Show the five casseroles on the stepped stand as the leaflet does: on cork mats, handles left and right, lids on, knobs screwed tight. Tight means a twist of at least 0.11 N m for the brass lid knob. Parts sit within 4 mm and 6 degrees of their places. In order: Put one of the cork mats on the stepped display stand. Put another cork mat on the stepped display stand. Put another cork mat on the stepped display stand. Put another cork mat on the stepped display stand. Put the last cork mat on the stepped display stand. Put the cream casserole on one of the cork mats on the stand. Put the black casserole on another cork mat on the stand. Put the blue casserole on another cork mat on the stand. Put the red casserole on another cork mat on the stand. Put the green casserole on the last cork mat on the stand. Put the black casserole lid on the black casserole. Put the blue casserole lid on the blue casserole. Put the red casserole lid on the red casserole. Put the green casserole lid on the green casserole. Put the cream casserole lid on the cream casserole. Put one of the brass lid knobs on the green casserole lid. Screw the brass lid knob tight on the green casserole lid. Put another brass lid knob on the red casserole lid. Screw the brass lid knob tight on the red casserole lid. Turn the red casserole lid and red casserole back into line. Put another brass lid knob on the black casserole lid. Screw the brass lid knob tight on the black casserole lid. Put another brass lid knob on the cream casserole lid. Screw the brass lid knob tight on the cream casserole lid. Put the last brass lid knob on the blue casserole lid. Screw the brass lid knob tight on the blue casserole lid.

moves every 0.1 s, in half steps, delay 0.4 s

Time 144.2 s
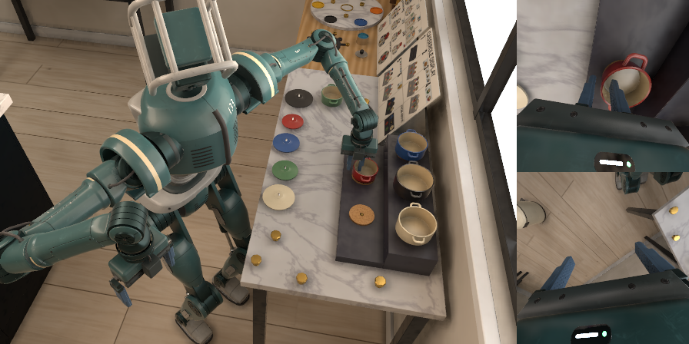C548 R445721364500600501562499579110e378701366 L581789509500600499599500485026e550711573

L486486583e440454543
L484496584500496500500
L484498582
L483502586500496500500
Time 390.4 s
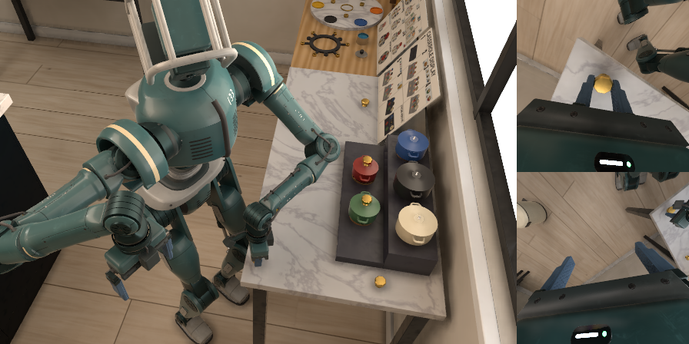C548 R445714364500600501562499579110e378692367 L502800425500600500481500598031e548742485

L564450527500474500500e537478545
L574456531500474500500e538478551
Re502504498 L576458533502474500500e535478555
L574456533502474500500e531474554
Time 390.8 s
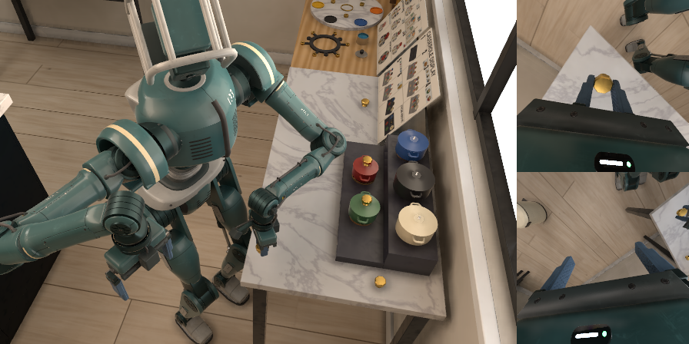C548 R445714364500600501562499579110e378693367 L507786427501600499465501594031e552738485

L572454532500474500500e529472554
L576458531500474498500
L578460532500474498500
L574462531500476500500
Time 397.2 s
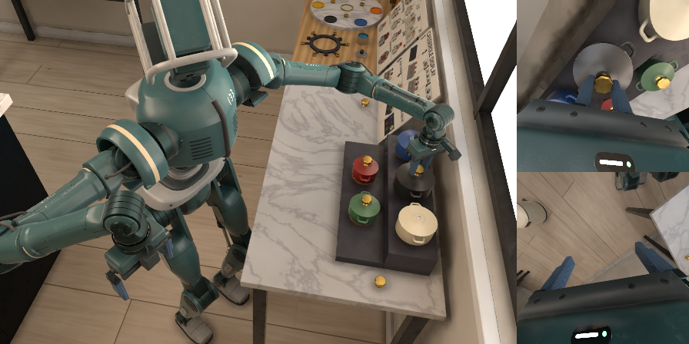C548 R445714364500600501562499579110e378692367 L623761483500600501408501461031e569713534

L500504500500586500500
L500504500500600500500
L500504500500602500500
L500506500500602500500
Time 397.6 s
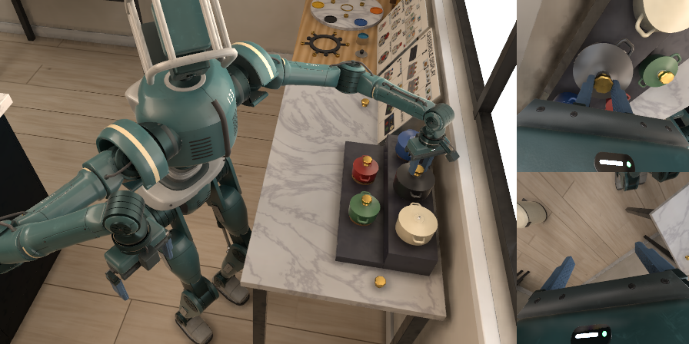C548 R445714364500600501562499579110e378692367 L623761483500600501403501475031e569713535

L500506498500600500500e502492500
L500506498500602500500e502490498
Re500500500 L500506498500602500500e500496498
L498506498500602500500e502498498
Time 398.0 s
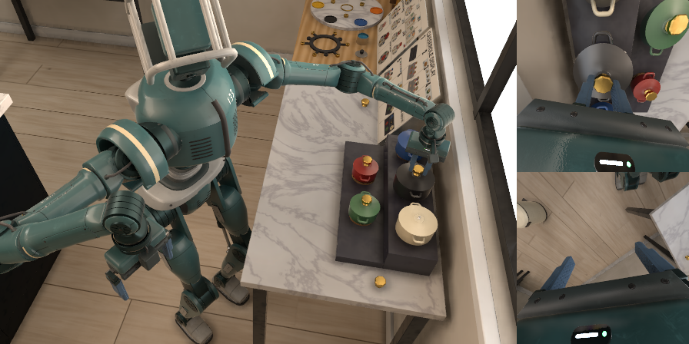C548 R445714364500600501562499579110e378692367 L624761482501600500412501547031e569713534

L498508498500602500500e502498500
L498506498500600500500e502498500
Re500498502 L498506498500602500500e500498498
L498506498500602500500e502498498
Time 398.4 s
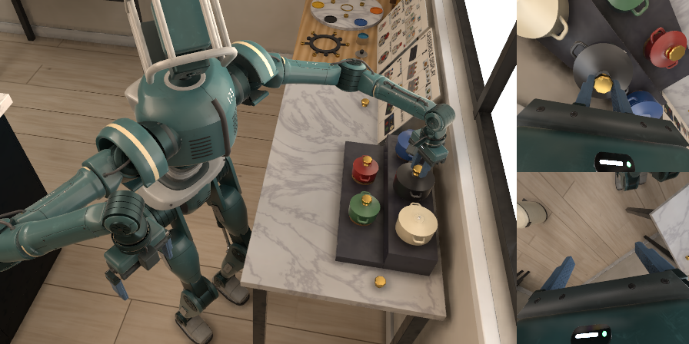C548 R445714365500600501562499579110e378691367 L624761481501600500468501595031e570711534

Re498496502 L498506498500602500500e500496500
L498506498500602500500
L498506498500602500500
L498506498500602500500
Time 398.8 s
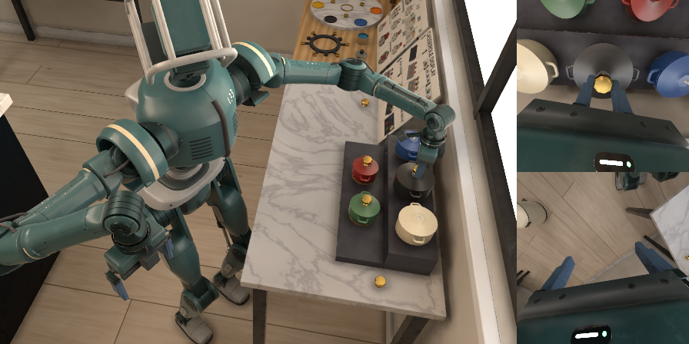C548 R445714364500600501562499579110e378693366 L623761480501600499542500591031e570711534

L498506500500602500500
L498504500500602500500
L498504500500602500500
L498504500500602500500e502492502
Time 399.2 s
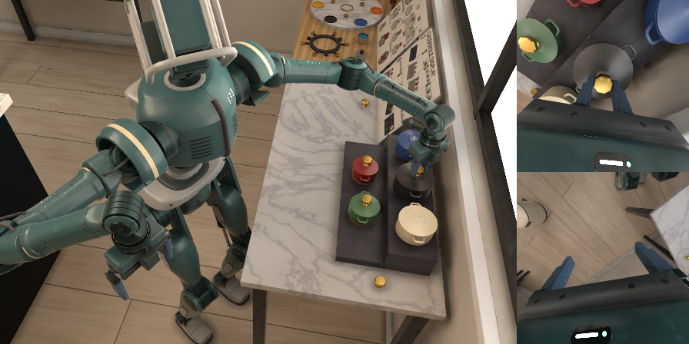C548 R445714364500600501562499579110e378692367 L622761480500600499593500537031e570710534

L498506500500604500500
L498506502500602500500
L498506502500600500500
L500506502500602500500
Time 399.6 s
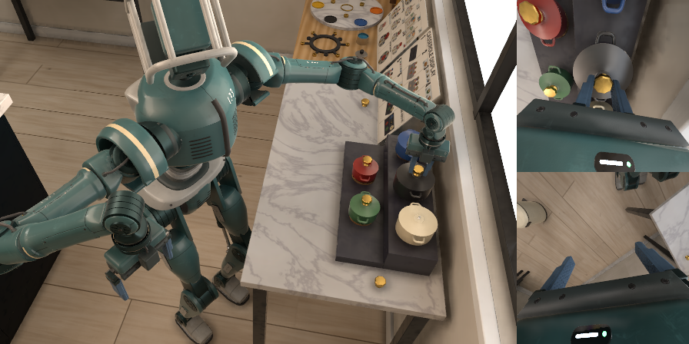C548 R445714364500600501562499579110e378692367 L622761481500600499593500463031e570710535

L500504500500602500500
L500506500500600500500
L500506500500596500500e502494502
Re500498500 L500506500500568500500
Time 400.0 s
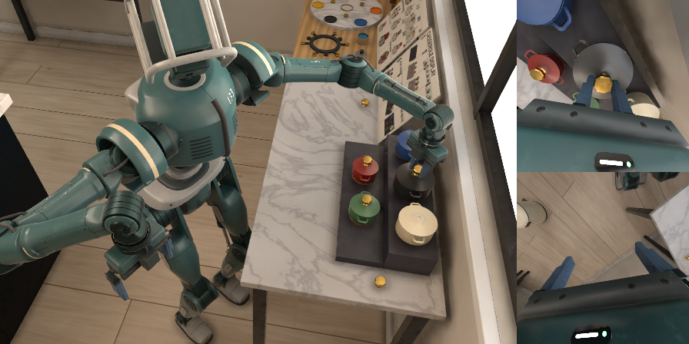C548 R445714364500600501562499579110e378692367 L622761482500600500541500409031e570709535

L500504500500534500500
L500504500500514500500
hold
L500506500
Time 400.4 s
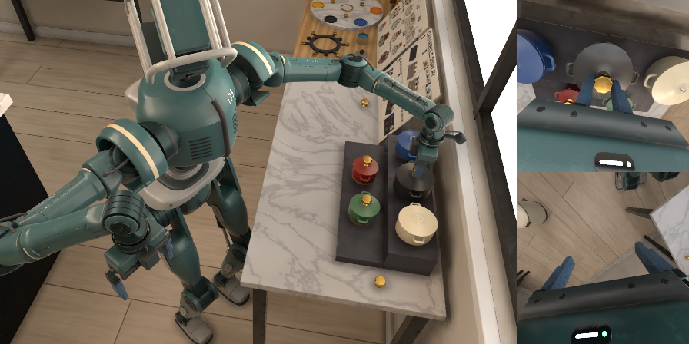C548 R445714365500600501562499579110e378693366 L622761482500600501472500404031e570708535

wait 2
L500504500500500500515
L500500500
L500498500500496500500
L500498500500486500500
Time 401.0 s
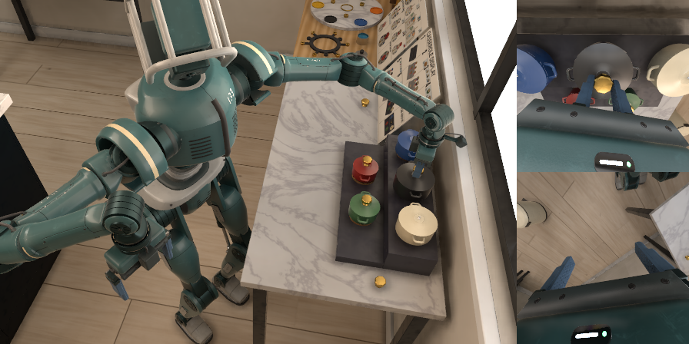C548 R445714364500600501562499579110e378692367 L622761483500600501463500407031e570707536

L502500500500452500500
L502500500500418500500
L500500500500402500500
L500500498500400500500
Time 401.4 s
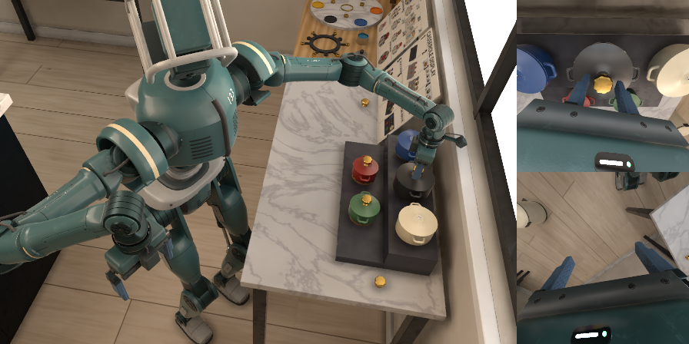C548 R445714364500600501562499579110e378692367 L622761482500600501463500407046e570707536

L500500498500398500500e500498498
L500500498500398500500
L500500500500398500500
L500500500500398500500
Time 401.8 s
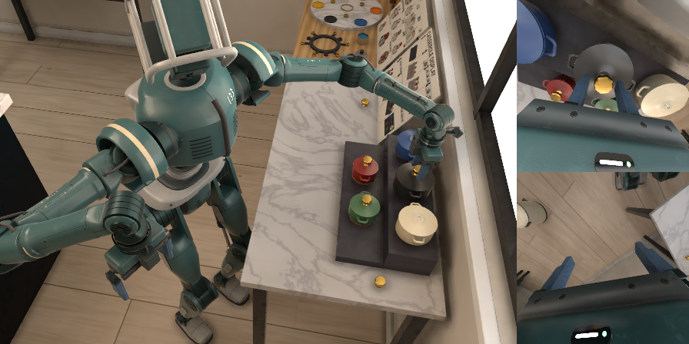C548 R445714364500600501562499579110e378692367 L622761482499600500516500401046e570708535

L500498500500400500500
L498500500500400500500
L500502500500398500500e500500500
L500502500500398500500e502498498
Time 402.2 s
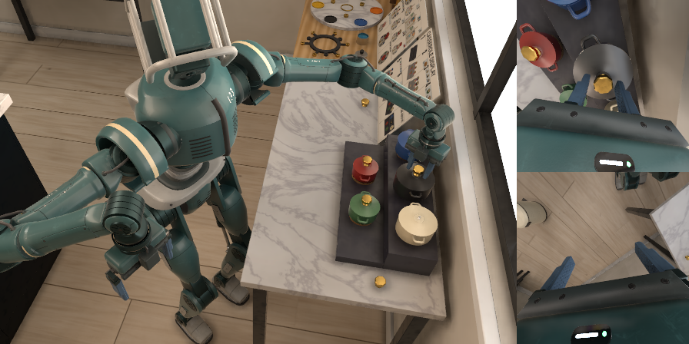C548 R445714364500600501562499579110e378691367 L622761482499600500580500440046e570708535

L500500500500398500500e500500498
Re500500500 L500500500500398500500e500504498
L500500500500398500500e500504498
L500500500500398500500e500504500
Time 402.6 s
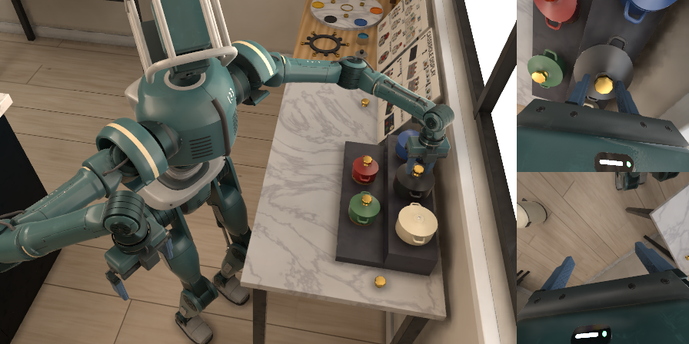C548 R445714364500600501562499579110e378692367 L622761481500600499599500512046e570709535

L500500498498398500500
L500500500498398500500
L500500502500398500500
L500500500500398500500
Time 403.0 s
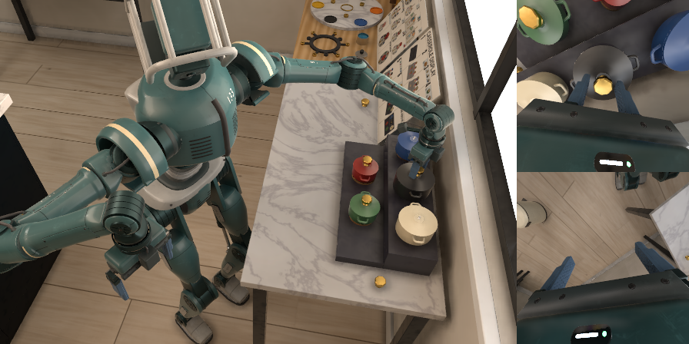C548 R445714365500600501562499579110e378692367 L622761481500600500562500578046e570710535

L500500500500398500500
L500500500500398500500e500500498
L500500500500398500500e500498498
L500500498500398500500e500502498
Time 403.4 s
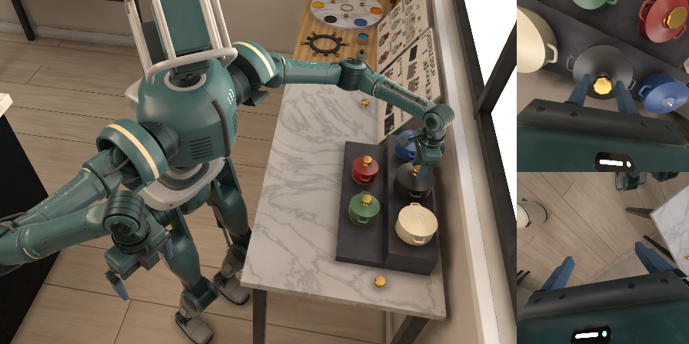C548 R445714364500600501562499579110e378693366 L623761481501600500491501600046e570711535

Re502504498 L500500498500398500500e500504498
L500500500500400500500
L500500502500398500500
L500502502500404500500
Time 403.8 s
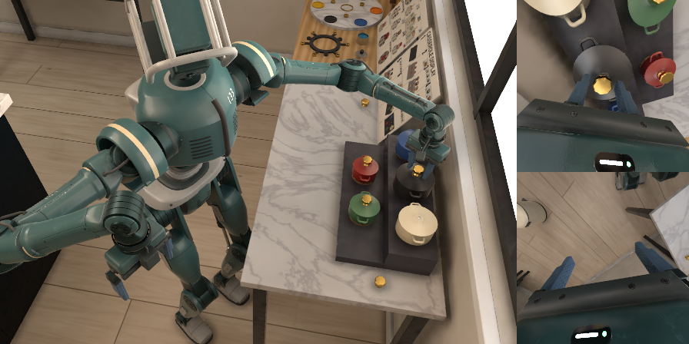C548 R445714364500600501562499579110e378692367 L624761481501600500424500565046e570712534

L502500500500434500500
L500500498500468500500
L500500498500488500500
L500500500
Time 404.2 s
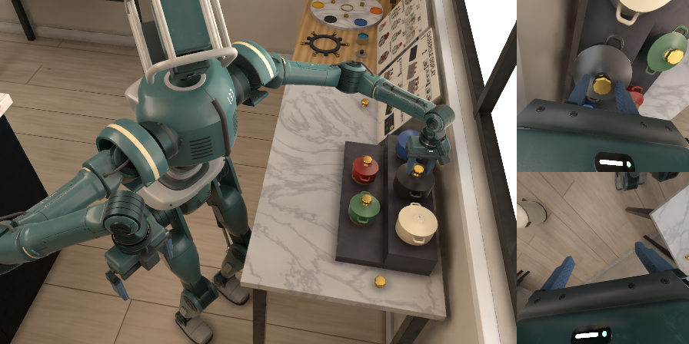C548 R445714364500600501562499579110e378692367 L623761482500600501400500493046e569713534

hold
L500500500500500500500
hold
hold
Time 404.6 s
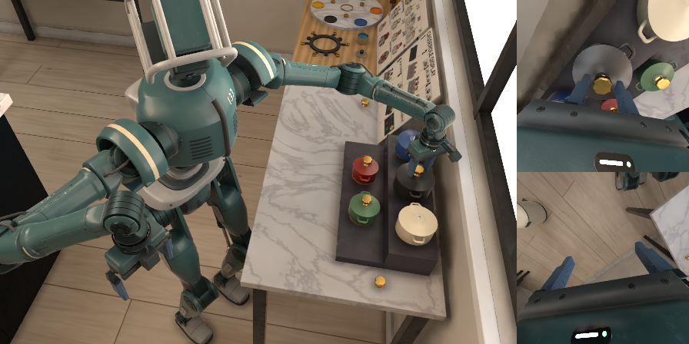C548 R445714364500600501562499579110e378692367 L623761482500600501408500461046e569714533

L500500500500500500460
L500500500500500500460
L500500500500500500460
L500500500500500500465
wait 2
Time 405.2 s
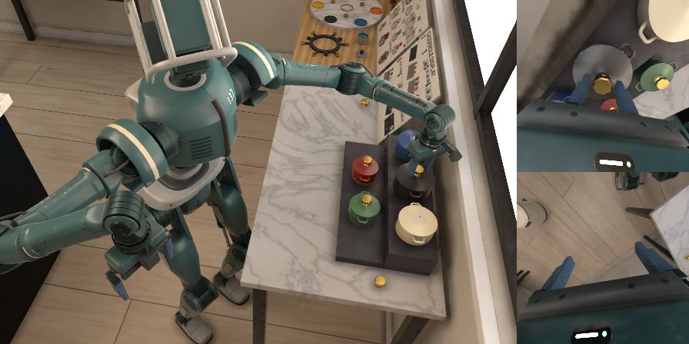C548 R445714364500600501562499579110e378692367 L623761482500600501408500461040e569714533

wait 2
L500502500500512500500
L500506500500528500500
L500506500500562500500
L500506500500592500500e501492504
L500506500500606500500e501490506
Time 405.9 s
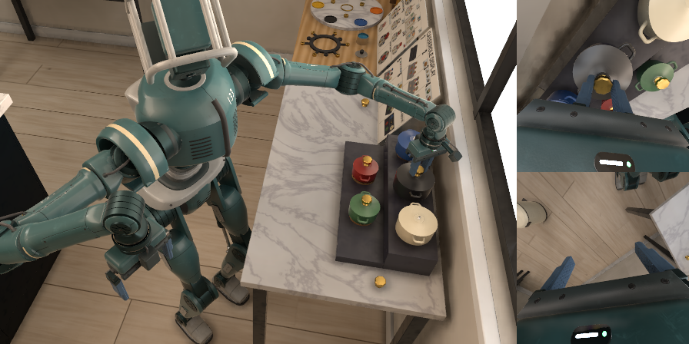C548 R445714364500600501562499579110e378692367 L623761482500600501408500461031e569714533

L502506500500608500500e499494504
L502506500498608500500
L502506500498608500500
L502504500500608500500
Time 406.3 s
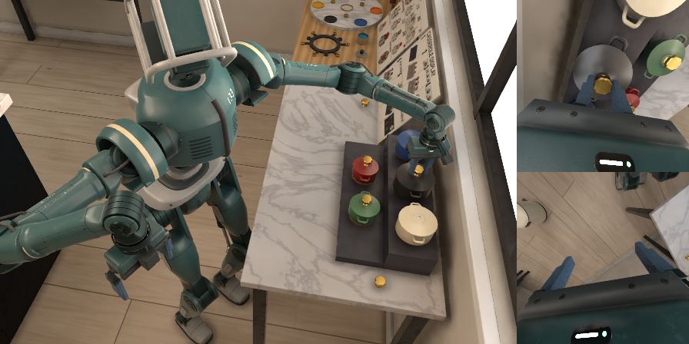C548 R445714364500600501562499579110e378692367 L624761482500600501400500504031e570713533

L502504500500610500500
L502504500498610500500
L500504500498608500500e501492504
L500504500500608500500e501490504
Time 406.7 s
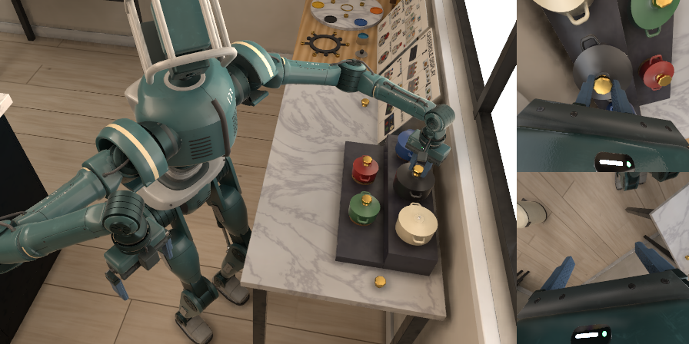C548 R445714365500600501562499579110e378692367 L624761481501600500434500575031e570712534

L500504500500610500500e500494502
Re500500500 L500506500500608500500e500498502
L500506500500608500500e502496500
L500506500500608502500
